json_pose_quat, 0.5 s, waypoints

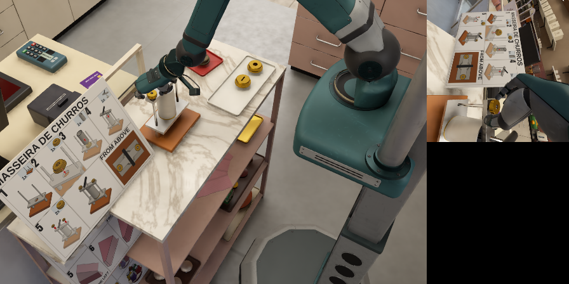R 588 126 212, 29 -33 -90, 70 71 -4, 25, tips 15 19 125, 15 74 125, 7 43 74. Base. Camera -27 812 1135, 32 -53 -78, -86 -51 0
{"arm": {"position": [0.588, 0.126, 0.212], "rotation": [0.199, 0.366, 0.904, -0.100], "gripper": 0.025, "thumb": [0.015, 0.019, 0.125], "index": [0.015, 0.074, 0.125], "middle": [0.007, 0.043, 0.074]}, "base": [0.000, 0.000, 0.000]}

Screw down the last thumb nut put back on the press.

{"arm": {"rotation": [0.209, 0.355, 0.905, -0.104], "gripper": 0.017, "thumb": [0.015, 0.025, 0.125], "index": [0.015, 0.069, 0.125]}}
